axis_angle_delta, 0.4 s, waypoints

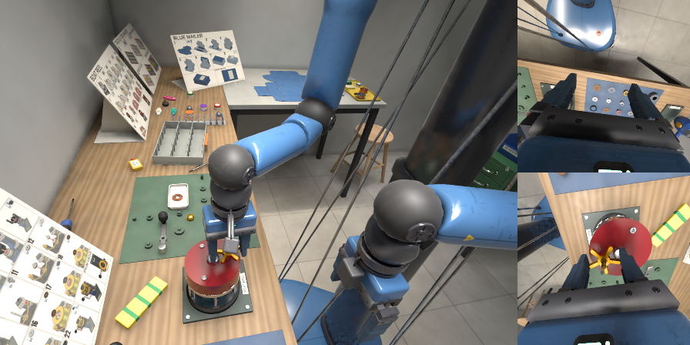R 350 34 144, 0 0 -100, 100 8 0, 54. L 159 202 192, 0 0 -100, 0 100 0, 94. Base. Camera 407 398 645, -22 -76 -61, -97 21 9

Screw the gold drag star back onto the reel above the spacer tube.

right position: 0.1 -0.1 0.0; rotation: 0.00 0.00 -1.00 38.9; gripper: 4.5
left position: 0.1 0.0 0.0
base: 0.0 0.0 0.0
